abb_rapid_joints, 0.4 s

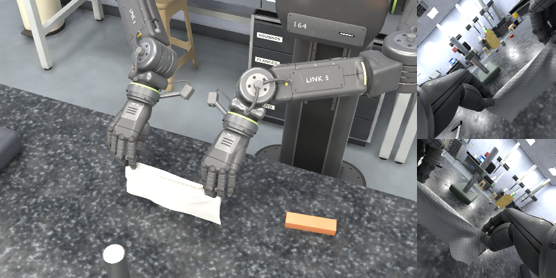R joints 109 47 -116 91 56 -45 65, 672 -249 124, 26 0 -97, 97 -2 26, 0, tips 13 38 102, 19 48 105, 3 46 104, -11 43 102, -23 44 92. L joints 94 2 -95 63 49 -60 68, 683 -81 126, 26 -4 -97, -96 12 -26, 0, tips 13 -32 105, 18 -43 106, 4 -41 106, -11 -38 103, -23 -40 92. Torso joints 656. Camera 1239 143 836, -66 -27 -70, -38 93 0
T_ROB_R: MoveAbsJ [108.6,47.2,-116.0,90.8,55.6,-44.5,65.2], vmax, fine, tool0;
T_ROB_R: g_MoveTo 0.0;
T_ROB_R: Set_thumb [13.4,37.9,101.7];
T_ROB_R: Set_index [18.8,48.2,105.3];
T_ROB_R: Set_middle [3.1,45.6,103.9];
T_ROB_R: Set_ring [-10.6,42.8,102.2];
T_ROB_R: Set_little [-22.8,44.1,92.0];
T_ROB_L: MoveAbsJ [93.8,1.9,-95.0,63.2,48.5,-60.3,68.4], vmax, fine, tool0;
T_ROB_L: g_MoveTo 0.0;
T_ROB_L: Set_thumb [12.8,-31.7,104.9];
T_ROB_L: Set_index [17.6,-42.5,105.6];
T_ROB_L: Set_middle [4.2,-41.3,105.6];
T_ROB_L: Set_ring [-10.5,-38.1,102.6];
T_ROB_L: Set_little [-22.9,-39.9,92.2];
Set_torso [656.1];

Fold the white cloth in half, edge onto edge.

T_ROB_R: Set_thumb [15.5,53.0,94.0];
T_ROB_R: Set_index [17.0,35.3,100.1];
T_ROB_R: Set_middle [3.5,41.5,102.0];
T_ROB_R: Set_ring [-10.6,43.4,102.2];
T_ROB_R: Set_little [-22.6,44.1,92.0];
T_ROB_L: MoveAbsJ [93.8,1.9,-95.0,63.3,48.5,-60.3,68.4], vmax, fine, tool0;
T_ROB_L: Set_thumb [15.5,-57.4,93.1];
T_ROB_L: Set_index [16.1,-26.9,98.5];
T_ROB_L: Set_middle [4.2,-33.8,101.3];
T_ROB_L: Set_little [-22.8,-39.9,92.2];
